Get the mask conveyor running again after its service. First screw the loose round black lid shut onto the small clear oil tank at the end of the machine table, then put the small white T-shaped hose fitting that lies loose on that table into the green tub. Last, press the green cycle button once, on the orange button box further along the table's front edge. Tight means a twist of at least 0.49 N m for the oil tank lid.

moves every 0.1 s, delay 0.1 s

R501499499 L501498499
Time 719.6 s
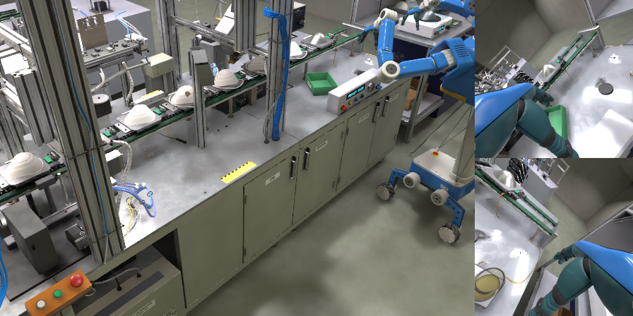C536 R782746947500600500441500581096t515488623i521606624m504606625e876724933 L691742858500600500558500419096t515512623i521394624m504394625e698746775

B501495500
B502483500
B504467500
B506453501
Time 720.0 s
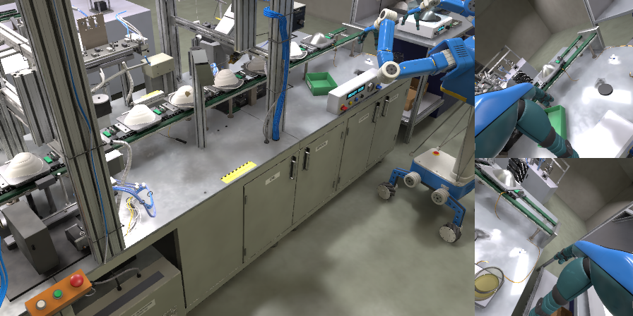C536 R783745948501600501441500581096t515488623i521606624m504606625e878724935 L692743859501600500558500419096t515512623i521394624m504394625e700746777

L510495507 B507445501
R508500505 B507443500
B507449500
B505461500
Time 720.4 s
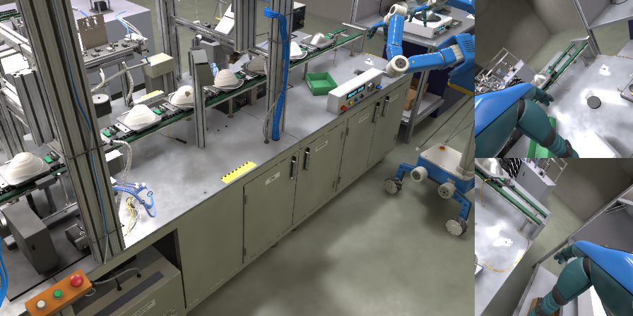C536 R803746966500600500442500581096t515488623i521606624m504606625e895724949 L712741877500600499558500419096t515512623i521394624m504394625e715746792

B503476500
hold
hold
hold
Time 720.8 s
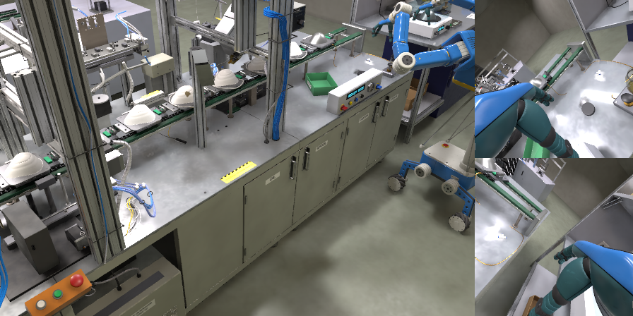C536 R809746971499600500441500581096t515488623i521606624m504606625e901724957 L718741883500600499559500419096t515512623i521394624m504394625e724746798

hold
hold
R505500503
hold
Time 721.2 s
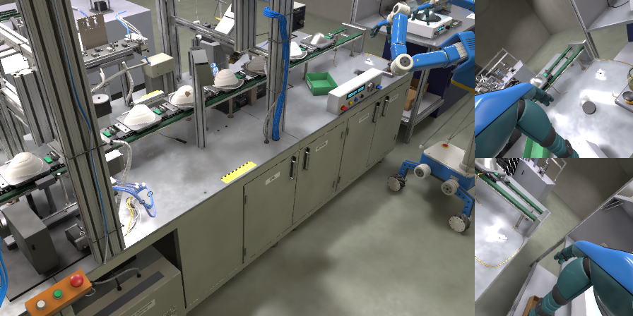C536 R807746970500600500441500581096t515488623i521606624m504606625e901724956 L716742881500600500558500419096t515512623i521394624m504394625e723746799

hold
hold
R504498498 L500503503500498500500t500496501i500504501m500504500e500497501
R509498497 L500507509500495500500t500491503i500505502m500503501e499495501
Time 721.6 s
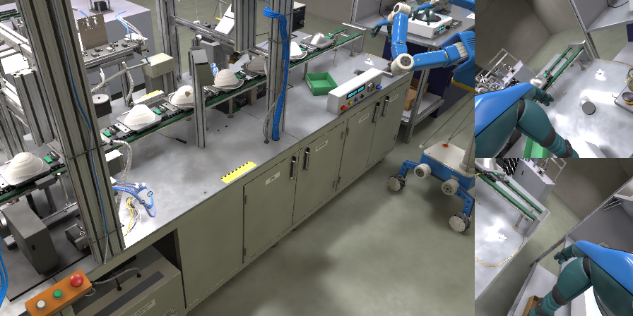C536 R808746970500600500441500581096t515488623i521606624m504606625e902724957 L717742882500600500559500419096t515512623i521395624m504394625e724746799

R517497495 L498515517500490500500t500497501i500503501m500504500e498494505
R524496493 L496522524500487500500m500502500e498500514
R531493492 L495527530500484500500
R535492490 L495530533501482501500
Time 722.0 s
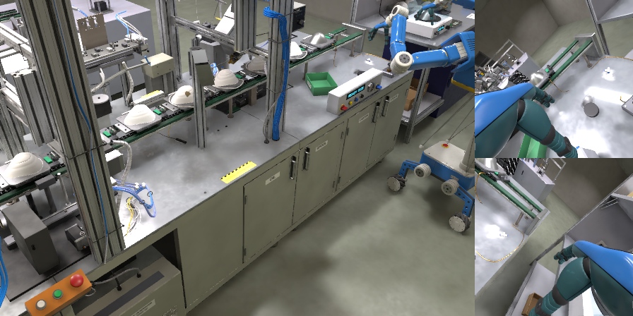C536 R814745968500600500442500581096t515488623i521606624m504606625e907723956 L715749889501600499569499428094t515507625i521399626m504398626e723745801

R538493489 L495533534501481501500
R540491489 L494533534501480501500
R541492488 L494535531500480500500
R540493488 L495537527500481501500
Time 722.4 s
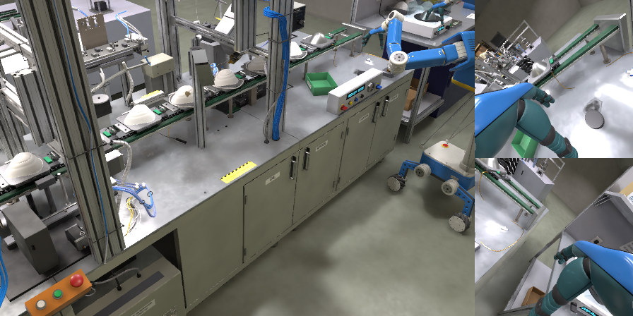C536 R829742964500600500441499581096t515488623i521606624m504606625e922720951 L713763903501600500586499449094t515508624i521399626m504398626e723750814

R539493487 L495539524500481501500
R539492488 L495540522501481501500
R539492488 L496544519501481500500
R537494488 L498546514500481500500
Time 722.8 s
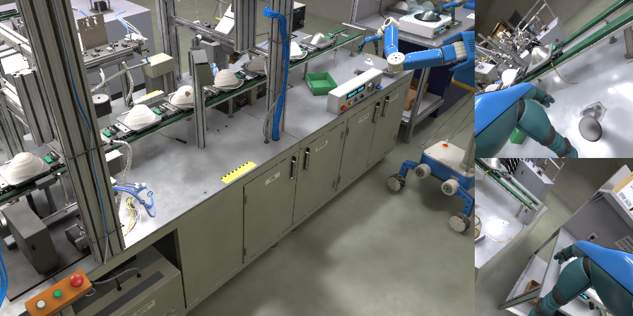C536 R845740960500600500441499581096t515488623i521606624m504606625e938714940 L710779913500600500596500474094t515508624i521399626m504398626e726757826

R532494489 L499545510500485500500
R527493491 L499539507500489501500
R519494494e515486470 L498529504e505511505
R513496496 L499521501e502507501
